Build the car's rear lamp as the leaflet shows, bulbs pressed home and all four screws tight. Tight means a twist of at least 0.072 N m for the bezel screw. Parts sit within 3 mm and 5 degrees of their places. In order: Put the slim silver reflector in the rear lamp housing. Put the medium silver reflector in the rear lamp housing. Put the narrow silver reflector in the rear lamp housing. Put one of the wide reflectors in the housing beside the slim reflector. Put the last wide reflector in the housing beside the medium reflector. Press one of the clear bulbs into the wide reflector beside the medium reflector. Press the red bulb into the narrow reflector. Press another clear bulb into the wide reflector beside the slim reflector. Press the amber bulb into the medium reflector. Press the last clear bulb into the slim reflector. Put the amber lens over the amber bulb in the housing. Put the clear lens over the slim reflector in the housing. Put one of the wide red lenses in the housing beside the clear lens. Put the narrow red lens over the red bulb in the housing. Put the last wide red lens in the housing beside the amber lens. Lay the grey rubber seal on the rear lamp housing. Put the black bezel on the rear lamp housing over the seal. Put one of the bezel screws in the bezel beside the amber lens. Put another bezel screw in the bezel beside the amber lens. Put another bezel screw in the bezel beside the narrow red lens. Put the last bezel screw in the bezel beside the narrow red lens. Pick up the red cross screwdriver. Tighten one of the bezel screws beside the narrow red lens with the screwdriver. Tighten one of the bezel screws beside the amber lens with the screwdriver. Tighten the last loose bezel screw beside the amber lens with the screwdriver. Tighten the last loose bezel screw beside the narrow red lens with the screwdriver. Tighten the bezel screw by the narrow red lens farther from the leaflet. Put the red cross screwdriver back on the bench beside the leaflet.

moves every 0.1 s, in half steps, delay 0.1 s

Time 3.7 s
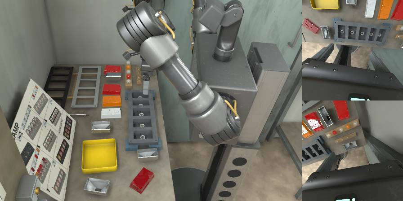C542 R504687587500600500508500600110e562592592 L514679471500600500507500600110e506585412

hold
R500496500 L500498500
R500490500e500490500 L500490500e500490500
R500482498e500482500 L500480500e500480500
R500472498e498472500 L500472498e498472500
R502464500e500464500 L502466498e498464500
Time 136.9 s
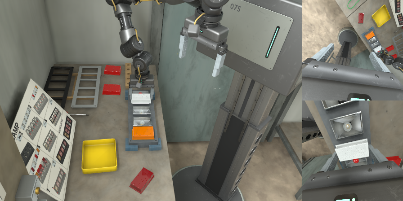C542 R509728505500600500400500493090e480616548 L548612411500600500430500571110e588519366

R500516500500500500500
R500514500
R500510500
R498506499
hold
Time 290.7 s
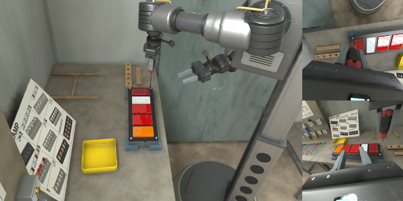C542 R554695506409521465464500593041e624665589 L521697530500600500480500402032e515606475

L500500500500392500500e500496500
L500500502500392500500e502498502
L500498500500392500500e500498502
L502500500500392500500e500502500
L500500500500392500500e500500500
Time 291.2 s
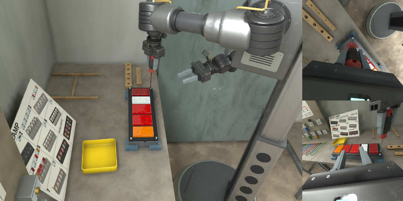C542 R554695506409520465464500593041e624665589 L521697530500600500572500431032e515606475

L500498500500392500500e500498498
L500498500500400500500e500498500
L500502500500438500500
L500504500500478500500
L500508498
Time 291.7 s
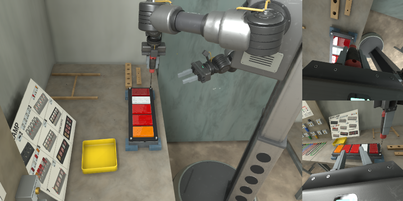C542 R554695506409521465464500593041e624665589 L521698530500600500599500510032e516606475

L500510498
L500508498
L500506498
hold
hold
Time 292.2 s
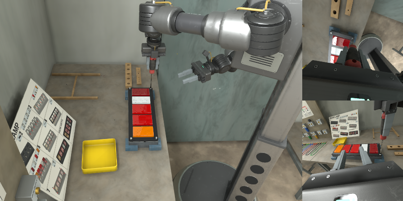C542 R554695506409520465464500593041e624665589 L521699530500600500599500512032e516607475

L500506498498544500500
L500506498500588500500
L500506498500608500500e500472508
L500506498498610500500
L500506500498608500500
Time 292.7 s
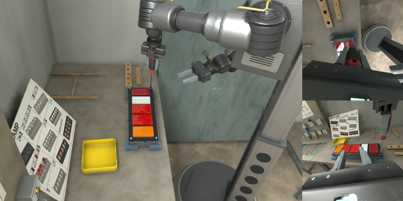C542 R554695506409520465464500593041e624665589 L521699530500600501592500461032e515603475

L500506498498610500500
L500506498500610502500e507470518
L500506498500610500500e507478510
L498506498500610500500e502498506
L498506498500608502500e500504502
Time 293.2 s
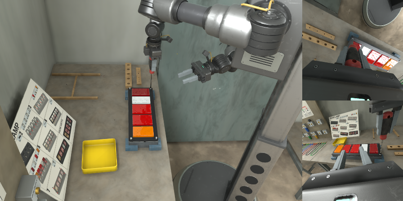C542 R554695506409520465464500593041e624665589 L521699530501600500518500402032e517596478

L498506498500608502500e500504502
L498506498500610500500e502498502
L498506500500608500500e504496506
L500506500500610502500e502504504
L500506500500610502500e502504502
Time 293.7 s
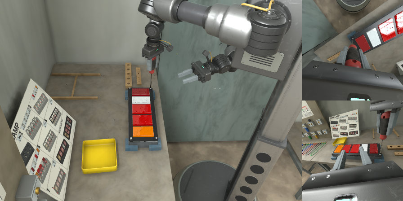C542 R554695506409520465464500593041e624665589 L521699530501600500427501432032e517595479

L498506502500608500500e502506502
L500506502500608500500e502504502
L500504500500608500500e500506502
L500504500500608500500e500504500
L500504500500608498500e500504498
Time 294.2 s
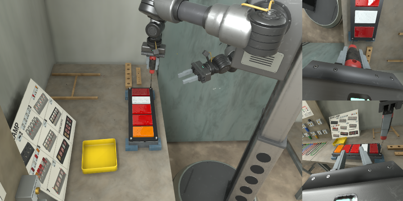C542 R554695506409521465464500593041e624665589 L521699530500600500403500525032e517595479

L500506500500612498500e502500500
L500506500500610500500e502500500
L502506500500610500500
L500504500500602498500
L500496500500566498500
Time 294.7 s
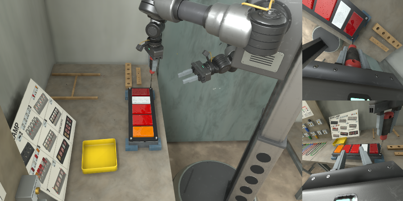C542 R554695506409520465464500593041e624664588 L521699530499600500468500595032e518594480

L500490500500518500500
L500490500500458500500
L500494500500412500500
L502500500500394500500
L500500500500388500500
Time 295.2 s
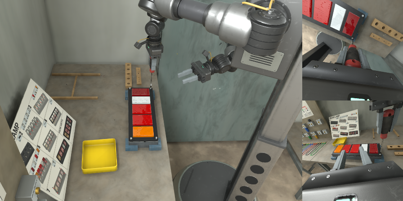C542 R554695506409521465464500593041e624665588 L521698530500600500465500594032e517593479

L500500500500388500500
L500500498500388500500
L500500498500388500500
L500500500500396500500
L500502500498434500500
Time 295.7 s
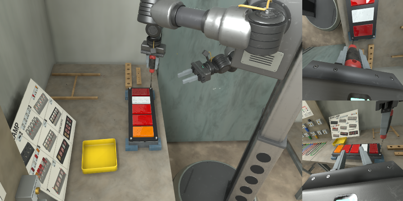C542 R554695506409521465464500593041e624665588 L521698530500600500402500517032e515601476

L500504500
L502512500
L502516500500500502500
L502512500
L500512500502500500500
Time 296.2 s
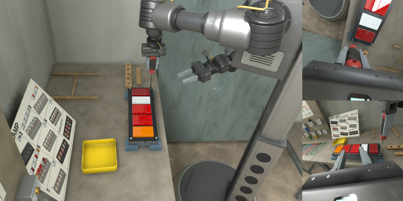C542 R554695506409520465464500593041e624664588 L521699530500600499401500488032e516605476

hold
L498512500
L498512500500508498500
L500512500500544498500
L500512500500584500500
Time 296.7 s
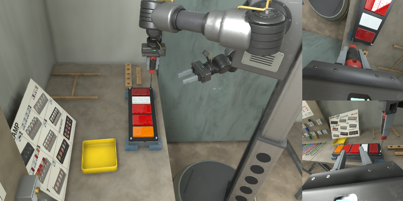C542 R554695506409520465464500593041e624665588 L521699530500600500401500490032e516605476

L500512500500604500500
L500510500500604500500e505472512
L500510500500566500500e502484506
L500510500500524500500e502496504
hold
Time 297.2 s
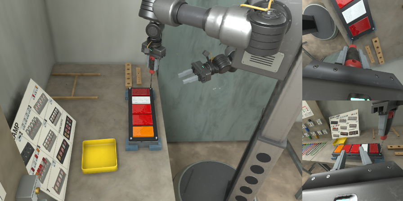C542 R554695506409520465464500593041e624665589 L521699530500600500420500561032e517598478

hold
L500500500500494500500
L500488500500488498500
L500476500500490498500
L500470498
